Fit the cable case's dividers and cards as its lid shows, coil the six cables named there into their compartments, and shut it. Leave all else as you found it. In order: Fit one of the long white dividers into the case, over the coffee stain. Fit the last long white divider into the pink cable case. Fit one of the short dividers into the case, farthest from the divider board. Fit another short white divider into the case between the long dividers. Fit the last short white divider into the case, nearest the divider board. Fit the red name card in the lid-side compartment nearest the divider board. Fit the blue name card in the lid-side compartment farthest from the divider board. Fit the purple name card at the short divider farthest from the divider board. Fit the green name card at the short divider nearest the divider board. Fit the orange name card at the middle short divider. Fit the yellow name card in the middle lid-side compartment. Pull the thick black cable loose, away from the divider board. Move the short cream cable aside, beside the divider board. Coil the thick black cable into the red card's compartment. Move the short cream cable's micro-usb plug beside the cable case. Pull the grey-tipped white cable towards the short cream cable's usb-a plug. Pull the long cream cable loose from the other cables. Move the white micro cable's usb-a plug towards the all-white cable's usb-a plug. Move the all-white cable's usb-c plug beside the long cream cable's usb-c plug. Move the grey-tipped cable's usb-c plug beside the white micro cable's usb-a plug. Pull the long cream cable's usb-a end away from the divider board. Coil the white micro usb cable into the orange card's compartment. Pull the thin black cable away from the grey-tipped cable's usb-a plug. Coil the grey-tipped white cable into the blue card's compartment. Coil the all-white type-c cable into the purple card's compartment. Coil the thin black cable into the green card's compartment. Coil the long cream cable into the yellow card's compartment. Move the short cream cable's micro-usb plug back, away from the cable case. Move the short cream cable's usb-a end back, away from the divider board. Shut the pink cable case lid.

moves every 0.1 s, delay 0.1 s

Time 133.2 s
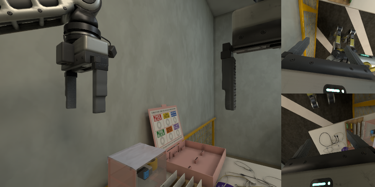C499 R543505285500600500426500568110e546480219 L470507316500600500574500433110e419487279 E542499

hold
B500500498
B500500493
B500500486
B500500479
B500500471
L501500500 B500500464
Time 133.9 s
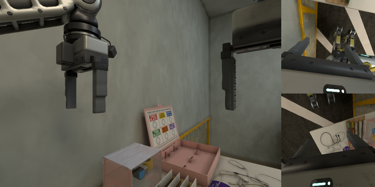C499 R543505285500600500426500568110e546480219 L470507316500600500574500433110e419487279 E542499

B500500458
B500500452
R501500499 B500500446
B500500441
B500500436
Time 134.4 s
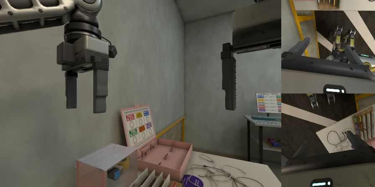C499 R544505285500600500426500568110e546480219 L471507316500600500574500433110e419487279 E542499

B500500431
B500500426
L501500500 B500500423
B500500420
B500500418
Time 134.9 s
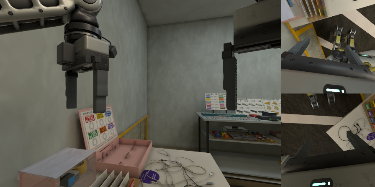C499 R544505285500600500426500568110e546480219 L471507316500600500574500433110e419487279 E542499

B500500416
B500500415
B500500414
B500500413
B500500414
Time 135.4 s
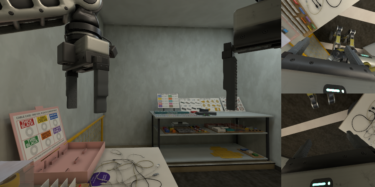C499 R544505285500600500426500568110e546480219 L471507316500600500574500433110e419487279 E542499

B500500416
B500500418
B500500419
B500500422
B500500426
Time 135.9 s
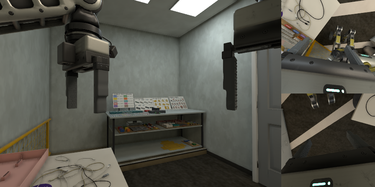C499 R544505285500600500426500568110e546480219 L471507316500600500574500433110e419487279 E542499

B500500431
B500500435
B500500440
B500500445
L499500500 B500500451
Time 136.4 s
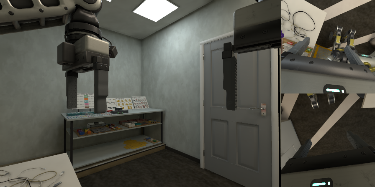C499 R544505285500600500426500568110e546480219 L471507316500600500574500433110e419487279 E542499

B500500457
B500500464
B500500471
R499500501 B500500477
B500500484
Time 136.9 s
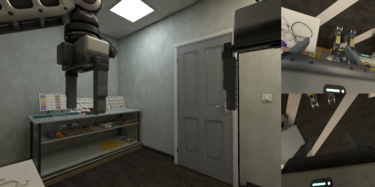C499 R544505285500600500426500568110e546480219 L471507316500600500574500433110e419487279 E542499

L499500500 B500500492
B501500499
B505500504
B512500509
B519500514
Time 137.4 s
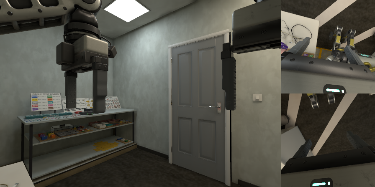C499 R543505285500600500426500568110e546480220 L470507316500600500574500433110e419487279 E542499

B525500519
B530501524
B536501528
B541501532
R500500501 L500500500 B546501536
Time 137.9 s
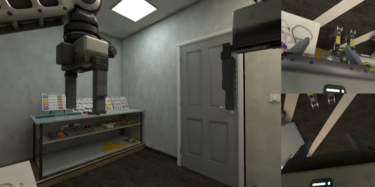C499 R543505285500600500426500568110e546480220 L470507316500600500574500433110e419487279 E542499

B551502540
B556503543
R500501501 B560503546
B563503549
B566503552
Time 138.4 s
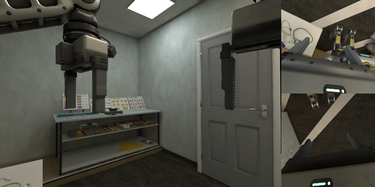C499 R543505285500600500426500568110e546480220 L470507316500600500574500433110e419487279 E542499

B569503554
B571504556
B573504557
B574504558
B575504559
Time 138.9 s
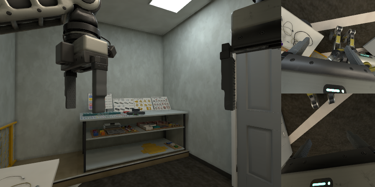C499 R543505285500600500426500568110e546480220 L470507316500600500574500433110e419487279 E542499

B575504559
B575504558
B574504557
B572504556
B570504555
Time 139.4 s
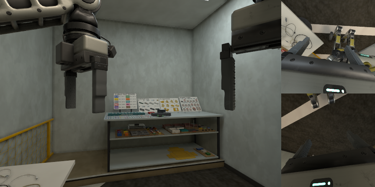C499 R543505285500600500426500568110e546480220 L470507316500600500574500433110e419487279 E542499

L499500500 B568503553
B565503551
B561503548
B557502545
B553502542
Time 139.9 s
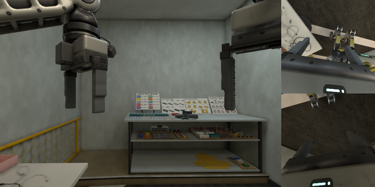C499 R543505285500600500426500568110e546480220 L470507316500600500574500433110e418487278 E542499

B549502538
B544501534
B539501530
B533501526
L500500500 B527501522
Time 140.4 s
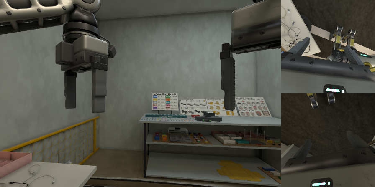C499 R543505285500600500426500568110e546480220 L470507316500600500574500433110e419487278 E542499

B521500517
B515500512
R501500499 B509500507
B504500503
B504500505
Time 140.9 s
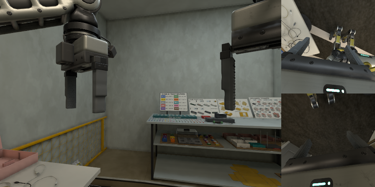C499 R543505285500600500426500568110e546480219 L470507316500600500574500433110e419487278 E542499

B509500511
B516500520
R500500501 B523500527
B528501534
B534501541
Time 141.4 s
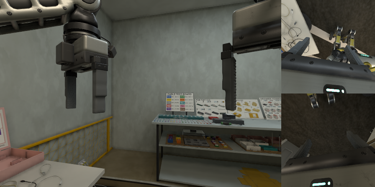C499 R544505285500600500426500568110e546480220 L470507316500600500574500433110e419487279 E542499

B539502548
R500501501 B544502554
B548503560
B552503565
R500500501 B556504570
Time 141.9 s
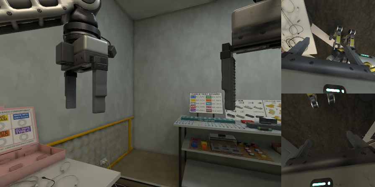C499 R543505285500600500426500568110e546480220 L470507316500600500574500433110e419487279 E542499

L499500500 B559504574
B562504578
B564505581
B566505583
R499500501 L500501501 B568505584
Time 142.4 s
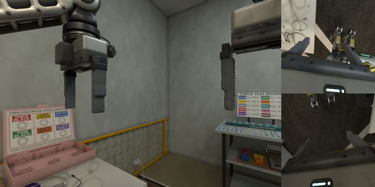C499 R543505285500600500426500568110e546481220 L470507316500600500574500433110e418487279 E542499

B569505585
B569506586
B568506586
B567505584
B566505582
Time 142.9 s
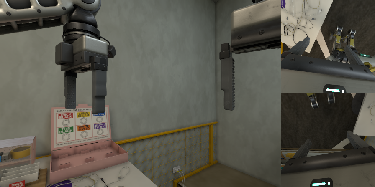C499 R543505285500600500426500568110e546481220 L470507316500600500574500433110e418487279 E542499

B564505580
B562505577
L499500500 B559504573
B555503569
B551503565
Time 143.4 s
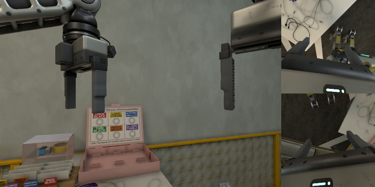C499 R543505285500600500426500568110e546481220 L470507316500600500574500433110e418487278 E542499

B547503559
B543502553
R500500499 B537501547
B532501540
B526501533
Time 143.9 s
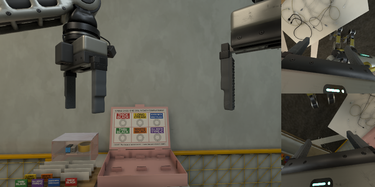C499 R543505285500600500426500568110e546480220 L470507316500600500574500433110e418487278 E542499

R500500500 L500500500 B521501526
B515500519
B509500511
L501499500 B503500505
B500500505
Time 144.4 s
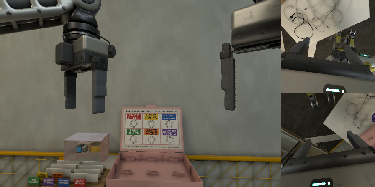C499 R543505285500600500426500568110e546480219 L470507316500600500574500433110e418487278 E542499

B499500513
B500500523
L499501500 B501500532
B501500540
B500500548
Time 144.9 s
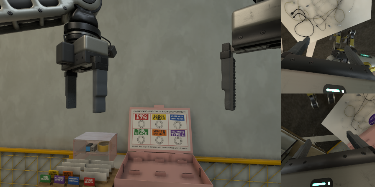C499 R543505285500600500426500568110e546480220 L470507316500600500574500433110e419487279 E542499

B500500555
B500500561
B500500567
L499500500 B500500572
R499500500 B500500576
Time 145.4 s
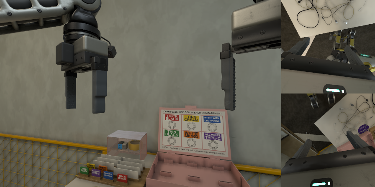C499 R543505285500600500426500568110e546480220 L470507316500600500574500433110e419487279 E542499

B500500580
B500500582
B500500584
B500500584
B500500583
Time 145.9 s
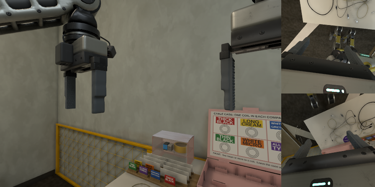C499 R543505285500600500426500568110e546480220 L470507316500600500574500433110e418487279 E542499

B500500582
B500500580
B500500576
B500500571
B500500567
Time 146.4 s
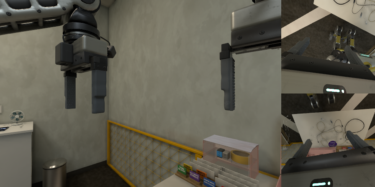C499 R543505285500600500426500568110e546480220 L470507316500600500574500433110e419487279 E542499

B500500561
B500500554
B500500547
B500500540
L501500500 B500500531
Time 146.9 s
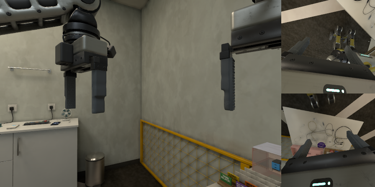C499 R543505285500600500426500568110e546480220 L470507316500600500574500433110e419487279 E542499

R501500500 B500500522
B500500514
L501499500
hold
hold
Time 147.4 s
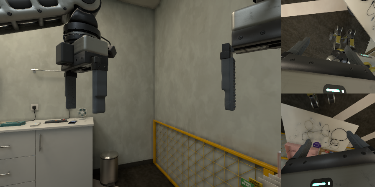C499 R543505285500600500426500568110e546480220 L470507316500600500574500433110e419487279 E542499

hold
hold
E490505
E466518
E432536
E399553
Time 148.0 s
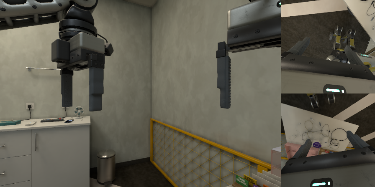C500 R541505287500600500424500565110e546480221 L467507314500600500577500436110e417487275 E539501

E377564
E370567
E381562
E408548
E444529
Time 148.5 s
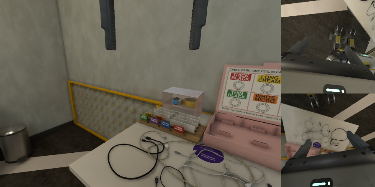C518 R498496299500600500401500510110e539472248 L421499280500600500600500490110e402478220 E505518

hold
hold
hold
hold
hold
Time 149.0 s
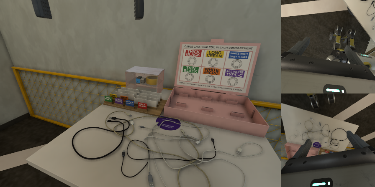C524 R483494298500600500400500491110e534469256 L412496264500600500599500510110e405476201 E494524

hold
hold
Re502501503
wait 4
B501500502
B503500510
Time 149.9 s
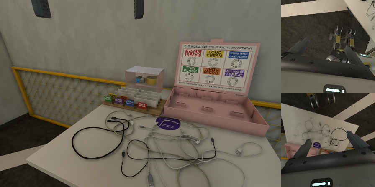C524 R483494298500600500400500491110e534469257 L412496264500600500599500510110e405476201 E494524

B507500523
B511500537
B515501549
R499500500 B519501559
L499501499 B521501567
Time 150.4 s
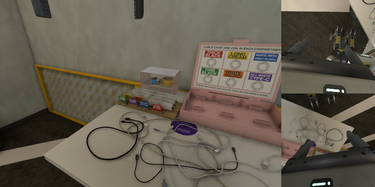C524 R483494298500600500400500491110e535469255 L412496264500600500599500510110e405476203 E494524

B523501573
B524502576
R499500500 B524502577
B523502577
B522502574
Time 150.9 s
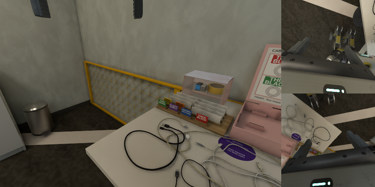C524 R483494298500600500400500491110e535469255 L412496264500600500599500510110e405476203 E494524

B521501567
B519501559
R501500500 B516501550
B512501539
L500499500 B507500526
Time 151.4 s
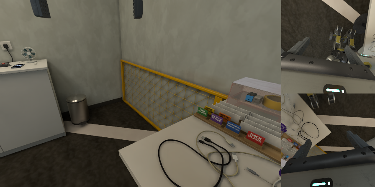C524 R483494298500600500400500491110e535469256 L412496264500600500599500510110e405476202 E494524

R501500500 B503500512
R502500500 L501499500
hold
hold
hold
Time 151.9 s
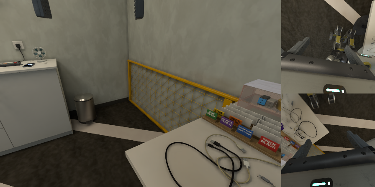C524 R484494298500600500400500491110e534469257 L412496264500600500599500510110e405476201 E494524

hold
E497502
E493504
E492504
hold
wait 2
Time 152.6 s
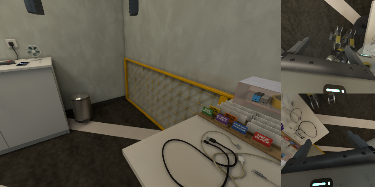C525 R482493298500600500401500488110e534469258 L411495262500600500599500513110e406475199 E493525

hold
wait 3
R512506505500507501460e518496502
R526513512501514502460e537494506
R540519518501521503460e553496511
R547524521501525503460e561502516
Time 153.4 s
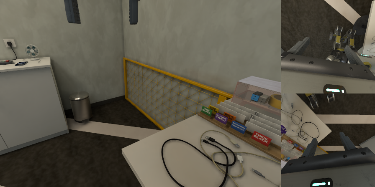C525 R488497301498600501400498501059e541467259 L411495262500600500599500513110e406475199 E492525

R551526523501527504460e564509519
R552526523501528504500e562517519
R552526523501528503500e559523519
R552525523501528503500e554526515
R552525524502529504500e549525507
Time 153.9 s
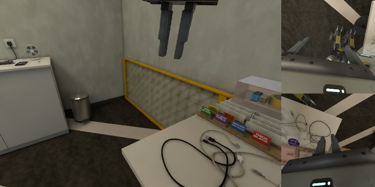C525 R516511313493600505413491549018e573474268 L411495262500600500599500513110e406476199 E492525

R553526524502529504500e546527504
R553526523501528503500e541527500
R553526523501528503500e537530500
R552526524501528504500
R552526524500528504500e530530497
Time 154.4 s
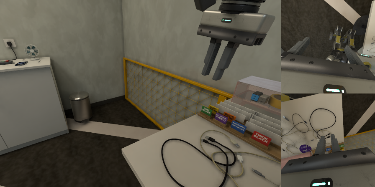C525 R544524325490599512451484586018e597488270 L411495262500600500599500513110e406475199 E492525

R552526523500527505500e527530496
R552525523499527506500
R552525523499527507500
R552526524499527507500e518528496
R552526524499527507500
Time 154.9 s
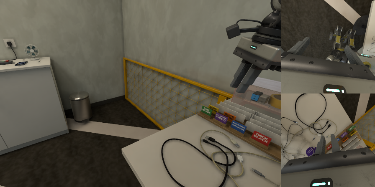C525 R572538337487598517500483599018e611503268 L411495262500600500599500513110e406475199 E492525

R552526524499527508500
R551525523499527508500
R552525523499528507500
R552526524499528507500
R552526524499527507500
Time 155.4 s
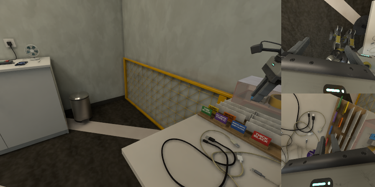C525 R600552350482596522550489586018e616515267 L411495262500600500599500513110e406475199 E492525

R552526524499527507500
R550526523499526507500
R540530519500521506500
R527534514500514504500
R513532508500507502500
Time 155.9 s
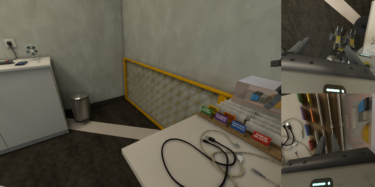C525 R625568360482594528583500556018e613520275 L411495262500600500599500513110e406475199 E492525

R504526504
R500515501
hold
hold
hold
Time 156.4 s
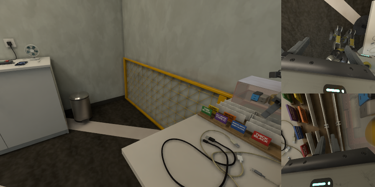C525 R627577362482594529585501553018e612525278 L411495262500600500599500513110e406475199 E492525

hold
E498502
E481510
E452525
E420542
E399553
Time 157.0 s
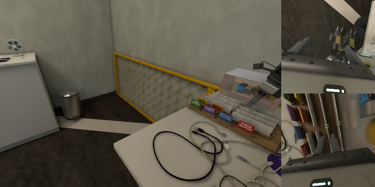C528 R611575375479594527579500561018e606523290 L407494252500600500597500524110e409474189 E486528

E397554
E416544
hold
hold
hold
